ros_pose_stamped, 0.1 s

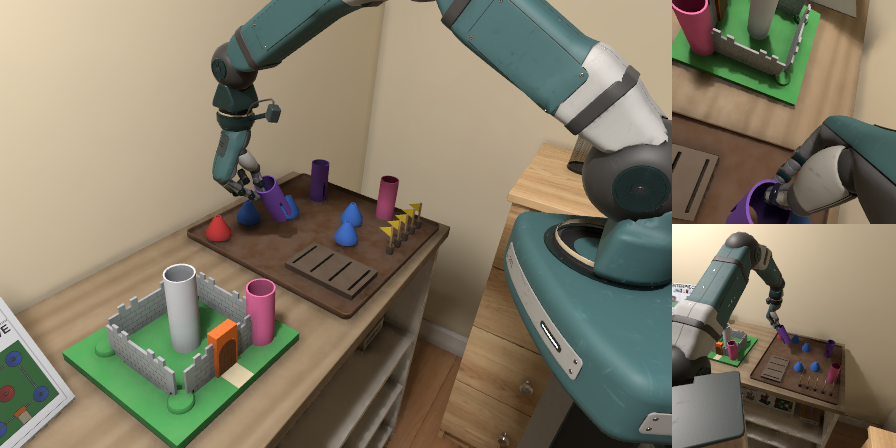R 527 -330 148, -50 -33 -80, 68 43 -60, 0, tips 15 39 125, 17 52 126, 7 44 68. Base. Camera 402 454 557, -4 -86 -51, -100 -1 9
pose: {position: {x: 0.5268, y: -0.3304, z: 0.1481}, orientation: {x: -0.457, y: -0.832, z: 0.279, w: 0.147}}
gripper: {position: 0.0000}
thumb: {thumb_x: 0.0150, thumb_y: 0.0393, thumb_z: 0.1248}
index: {index_x: 0.0167, index_y: 0.0522, index_z: 0.1256}
middle: {middle_x: 0.0065, middle_y: 0.0438, middle_z: 0.0678}
base: {forward: 0.0000, left: 0.0000, turn_left: 0.000}

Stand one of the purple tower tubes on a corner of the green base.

pose: {position: {x: 0.5481, y: -0.3024, z: 0.1615}, orientation: {x: -0.587, y: -0.762, z: 0.246, w: 0.122}}
gripper: {position: 0.0001}
thumb: {thumb_x: 0.0158, thumb_y: 0.0442, thumb_z: 0.1231}
index: {index_x: 0.0176, index_y: 0.0466, index_z: 0.1237}
middle: {middle_x: 0.0065, middle_y: 0.0438, middle_z: 0.0677}
